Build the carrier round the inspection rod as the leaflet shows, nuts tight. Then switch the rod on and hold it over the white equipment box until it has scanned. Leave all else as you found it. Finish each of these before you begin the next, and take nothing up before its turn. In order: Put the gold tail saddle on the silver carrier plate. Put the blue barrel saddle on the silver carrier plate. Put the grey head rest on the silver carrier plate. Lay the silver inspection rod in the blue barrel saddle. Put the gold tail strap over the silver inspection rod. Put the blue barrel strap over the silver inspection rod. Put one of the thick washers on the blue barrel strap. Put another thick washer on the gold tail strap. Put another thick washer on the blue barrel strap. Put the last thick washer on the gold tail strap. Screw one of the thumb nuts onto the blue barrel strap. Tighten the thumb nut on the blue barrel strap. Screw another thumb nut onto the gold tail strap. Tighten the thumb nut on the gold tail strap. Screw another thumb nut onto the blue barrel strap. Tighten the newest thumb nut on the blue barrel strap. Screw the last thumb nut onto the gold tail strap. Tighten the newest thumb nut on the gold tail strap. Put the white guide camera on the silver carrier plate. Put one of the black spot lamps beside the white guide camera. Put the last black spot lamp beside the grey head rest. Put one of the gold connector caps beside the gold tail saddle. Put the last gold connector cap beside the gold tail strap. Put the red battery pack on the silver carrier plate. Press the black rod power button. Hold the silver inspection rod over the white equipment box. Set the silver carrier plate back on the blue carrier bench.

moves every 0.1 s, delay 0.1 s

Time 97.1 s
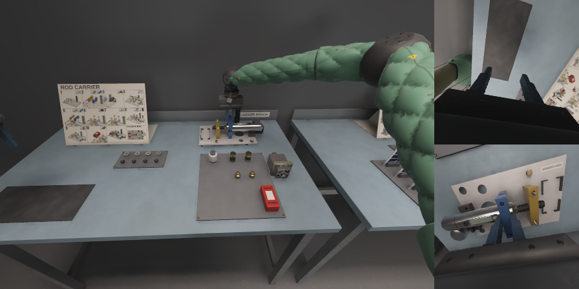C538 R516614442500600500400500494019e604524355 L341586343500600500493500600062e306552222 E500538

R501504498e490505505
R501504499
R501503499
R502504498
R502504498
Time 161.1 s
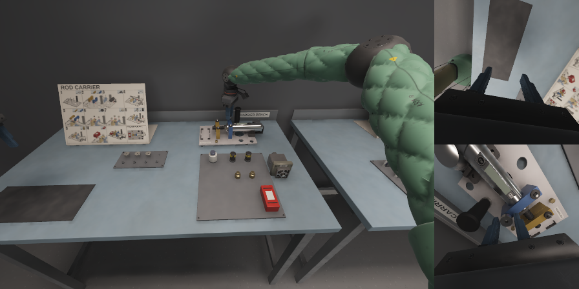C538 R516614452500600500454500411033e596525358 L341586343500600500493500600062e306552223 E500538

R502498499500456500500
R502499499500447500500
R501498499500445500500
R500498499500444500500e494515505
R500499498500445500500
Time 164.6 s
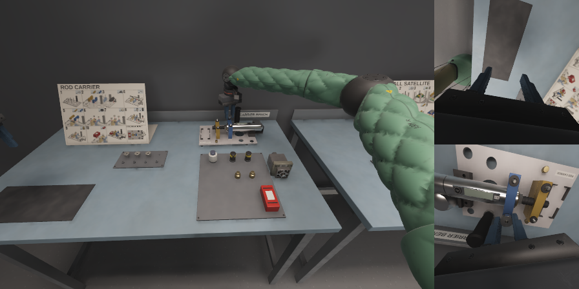C538 R516614451500600500408500462023e604546359 L341586343500600500493500600062e306552222 E500538

R501498498500554500500e490498503
R501498498500554500500
R501498498500553500500
R501498498500554500500
R501498499500554500500
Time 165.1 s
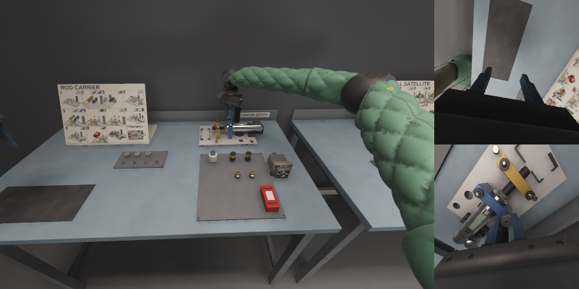C538 R516615451500600500417500555022e603544359 L341586343500600500493500600062e306552222 E500538

R501498499500553500500e489498503
R501498499500554500500
R501498499500553500500
R501498499500554500500
R501498499500554500500e489497503
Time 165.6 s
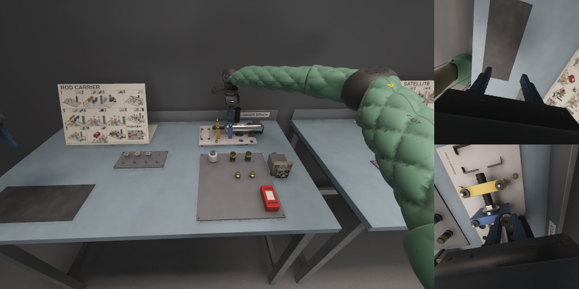C538 R516615452500600500502500600022e603542359 L341586343500600500493500600062e306552222 E500538

R501498499500555500500
R501498499500555500500
R501498499500556500500
R501498499500556500500e488496503
R501498499500556500500
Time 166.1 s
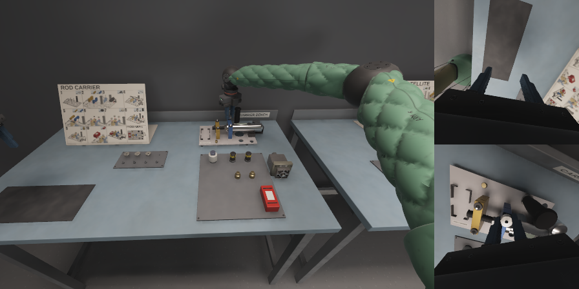C538 R516615451500600500587500549022e602538359 L341586343500600500493500600062e306552222 E500538

R501498499500555500500
R501498499500556500500
R501498499500555500500
R501499499500556500500e487495503
R501499499500556500500
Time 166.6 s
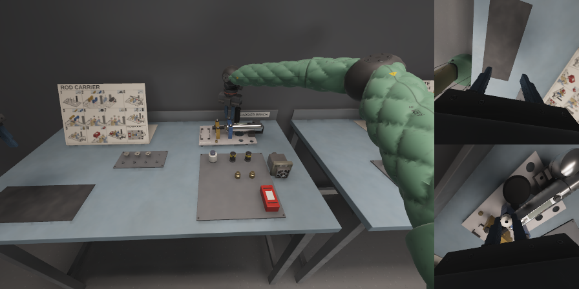C538 R516615452500600500586500448022e600534359 L341586343500600500493500600062e306552223 E500538

R501499499500556500500
R501499499500555500500
R501499499500555500500
R501499499500556500500e485493502
R501499499500550500511
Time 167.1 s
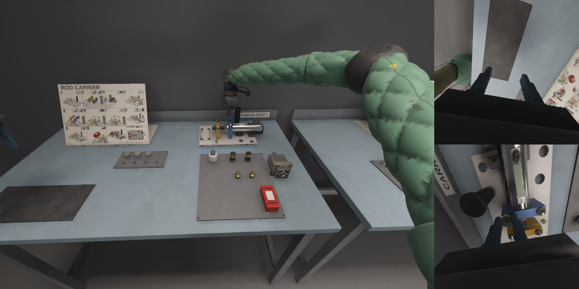C538 R516615452500600500497500400022e598529358 L341586343500600500493500600062e306552223 E500538

R501499499500528500500
R501499499500502500500
R502498498500474500500
R502498498500454500500
R502498499500447500500
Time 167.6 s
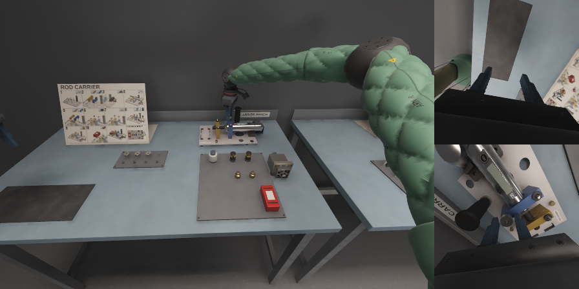C538 R516615451500600500469500405033e597526358 L341586343500600500493500600062e306552223 E500538

R501498499500446500500
R500498499500445500500
R500498499500445500500e494513504
R501499499500445500500
R501499498500446500500
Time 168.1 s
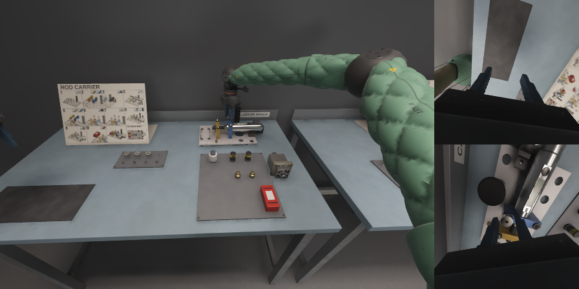C538 R516614452500600500565500424033e599532359 L341586343500600500493500600062e306552222 E500538

R501499498500445500500
R501498499500445500500
R501498499500446500500e494511503
R501499499500445501500
R501498499500445501500
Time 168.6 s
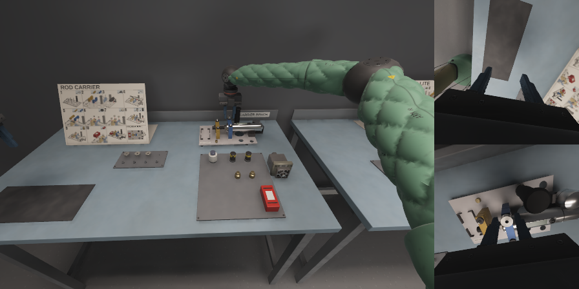C538 R516615451501600500599500517033e601537359 L341586343500600500493500600062e306552222 E500538

R502499499500446500500
R501498499500446500500e492508503
R501499498500446500500
R500498499500445500500
R501499499500445500500
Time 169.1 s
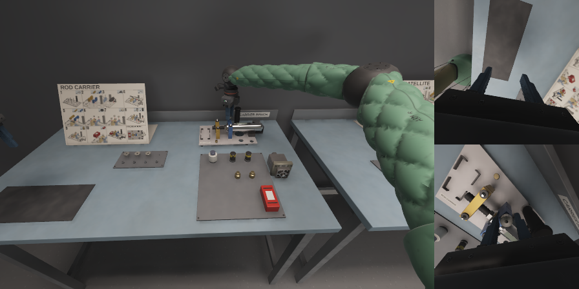C538 R516614451500600500537500593033e602540359 L341586343500600500493500600062e306552222 E500538

R501498499500446500500
R501499499500445500500
R501499499500445501500e493509503
R501499498500445500500
R501498498500445500500
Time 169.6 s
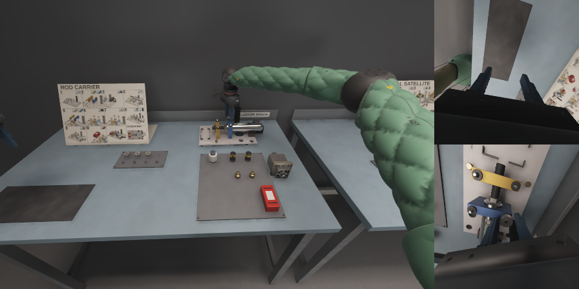C538 R516615451500600500439500579033e603543359 L341586343500600500493500600062e306552222 E500538

R501498499500446500500
R501498500500448500467
R501499499500464500500
R501499498500483500500
hold
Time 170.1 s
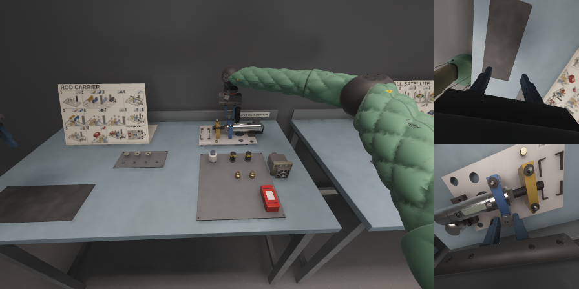C538 R516615452500600500400500500024e603546359 L341586343500600500493500600062e306552222 E500538

hold
R501499498500500500500
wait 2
R501499498500523500500e490499503
R501499498500547500500
R501499498500556500500
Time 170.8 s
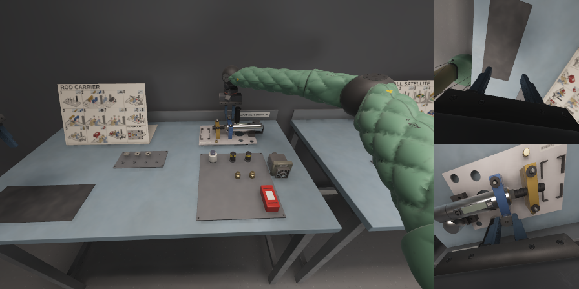C538 R516615451500600500400500507024e603545359 L341586343500600500493500600062e306552222 E500538

R501499498500555500500
R501499498500556500500
R501499499500556500500e490497502
R501499499500556500500
R501499499500556500500
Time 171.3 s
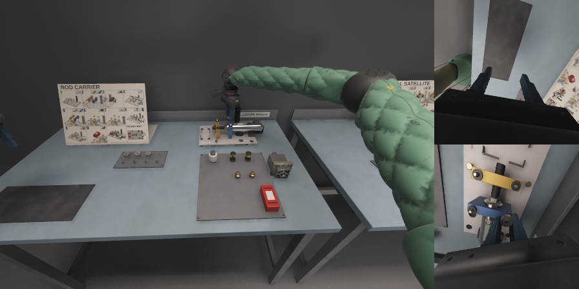C538 R516615451500600500457500590024e603543359 L341586343500600500493500600062e306552222 E500538

R501498499500555500500
R501498499500556500500
R501498499500556500500e489497503
R501498499500555500500
R501498499500556500500
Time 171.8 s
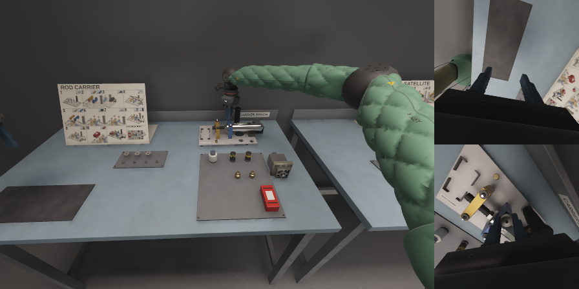C538 R516615452500600500556500583024e602540359 L341586343500600500493500600062e306552223 E500538

R501498499500555500500
R501498499500555500500e488495503
R501498499500555500500
R501498499500556500500
R501498499500556500500
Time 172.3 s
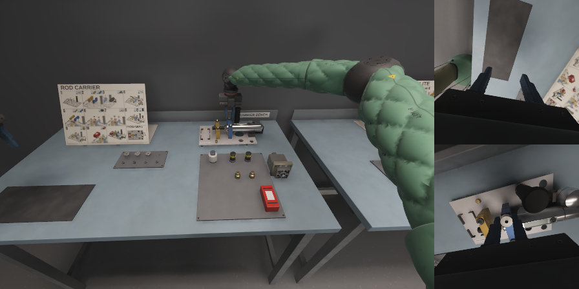C538 R516615452500600500600500493024e601536359 L341586343500600500493500600062e306552223 E500538

R501498499500553500500
R501498498500539500500
R501498498500526500500
R501498499500495500500
hold
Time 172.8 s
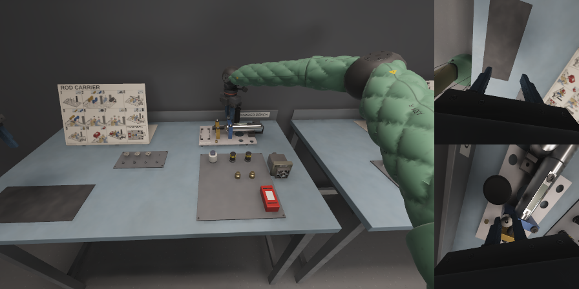C538 R516615451500600500564500424022e600533359 L341586343500600500493500600062e306552222 E500538

hold
hold
hold
R501498499500521500500
R501498499500542500516
R501498499500535500500
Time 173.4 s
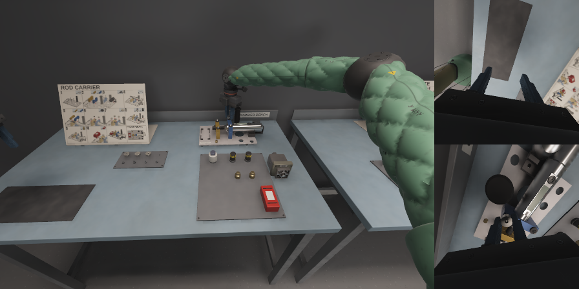C538 R516615451500600500564500423022e600533359 L341586343500600500493500600062e306552222 E500538

R501498499500515500500
hold
hold
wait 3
R501498498
R500490498
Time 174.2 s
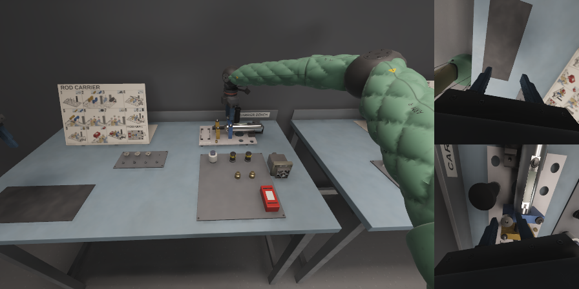C538 R516615452500600500537500407038e599532359 L341586343500600500493500600062e306552222 E500538

R498481497501499501503
R490480493501487500500e489495502
R482485488500473500500e485499504
R473493483500462500500e482504506
R469501481500458500500
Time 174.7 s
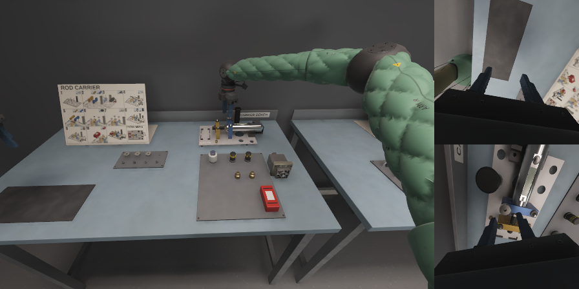C538 R511608449500600500555500416041e598529358 L341586343500600500493500600062e306552222 E500538

R467505480500456500500
R467504480500455500500
R466504479500454500500
R466504480500455500500
R467504479500454500500
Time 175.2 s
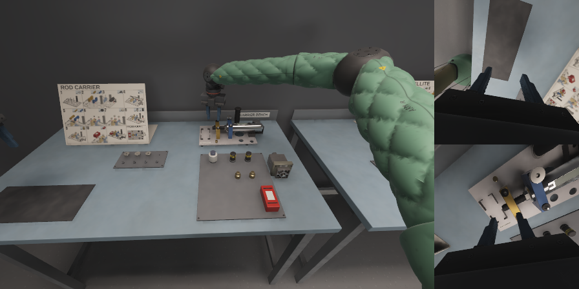C538 R493610439500600500599500484041e592532360 L341586343500600500493500600062e306552222 E500538

R466503479500455500500
R467504480501455500500e475510506
R466505479500455501500e473510506
R466503479500454500500
R467503480500454500500
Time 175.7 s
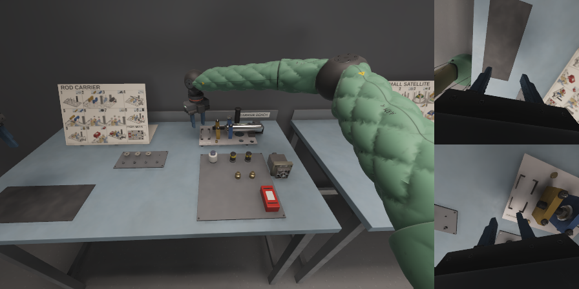C538 R475613428500600500577500564041e582536363 L342586343500600500493500600062e306552223 E500538

R467503480500455500500
R466504480500455500500
R467504480500456500500
R467504480500456501500
R466504479500455501500
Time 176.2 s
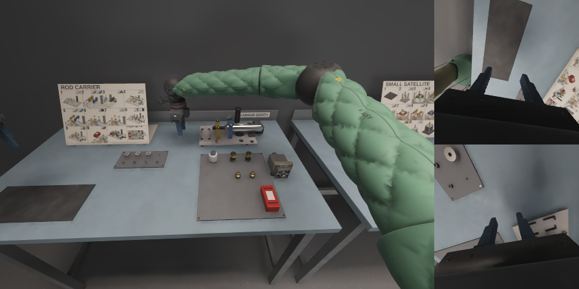C538 R456616417501600500501500600041e570540365 L342586343500600500493500600062e306552223 E500538

R466504479500454500500e465512502
R467504480500455500500e464510501
R467503480500455500500
R467504480500455500500
R467503480500455500500
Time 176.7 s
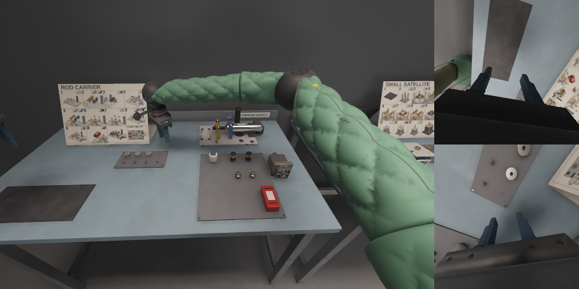C538 R437619407500600500425500566041e556544366 L342586343500600500493500600062e307552223 E500538

R469504480500457500500
R471505481501459500500
R479508487501471501500
R489511493500485501500
R497509497
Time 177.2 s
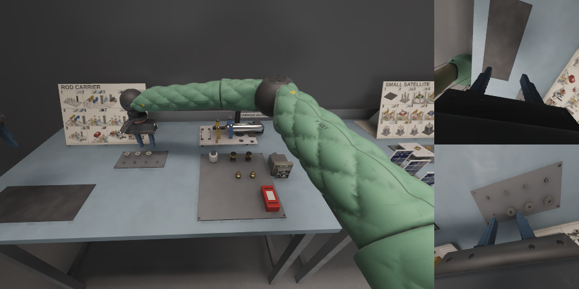C538 R421623397500600501400500498041e543549365 L342586343500600500493500600062e307552223 E500538

R501503498500499500500
hold
hold
hold
hold
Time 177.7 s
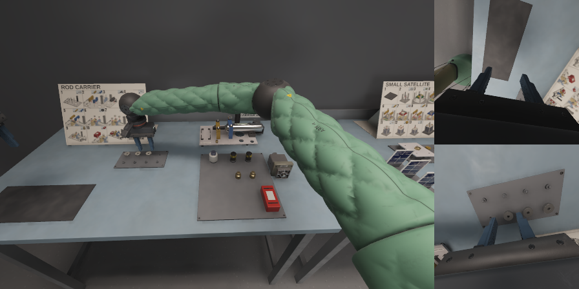C538 R420626397500600500400500493041e542551365 L342586343500600500493500600062e307552223 E500538

R500503503500501500500
R499509506
R499515505500501500500
R500516503
R501515501
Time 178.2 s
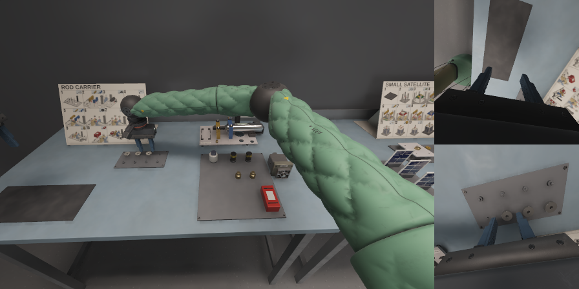C538 R420630399500600500400500495041e541554364 L342586343500600500493500600062e307552223 E500538

R501511499
R501506498
hold
hold
R501498499500500500460
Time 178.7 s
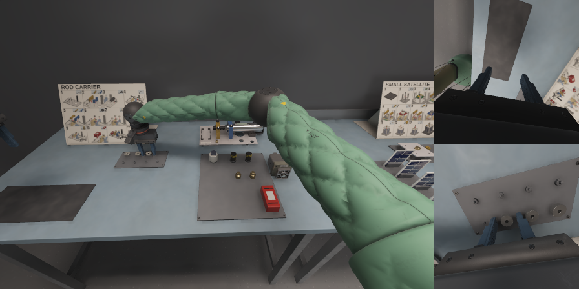C538 R420636399500600500400500495041e540557364 L342586343500600500493500600062e307552223 E500538

hold
hold
hold
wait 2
R501488499
R502476500
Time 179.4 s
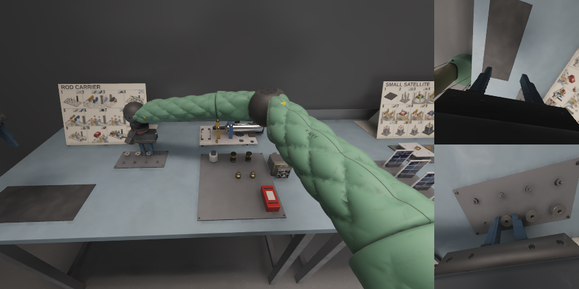C538 R420636399500600500400500495024e540557364 L342586343500600500493500600062e307552223 E500538

R507465503
R515460508
R529466516
R539479523
R545488527e525496502
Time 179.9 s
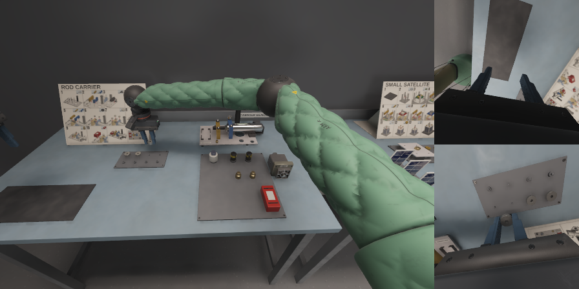C538 R426619403500600500400500495024e547548365 L342586343500600500493500600062e307552223 E500538

R546491527
R545492526
R545492526
R546492527
R545492526
